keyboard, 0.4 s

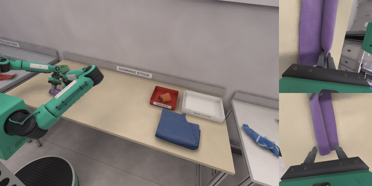R -537 832 995, -16 97 19, 31 -13 94, 61. L -718 871 1047, -2 71 -71, -23 -69 -68, 10. Base. Camera 901, 4 62 78, 100 -7 0

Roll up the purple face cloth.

R> a4 f4 s12 i3 l1 L> d1 f2 w3 k7 j2 x2
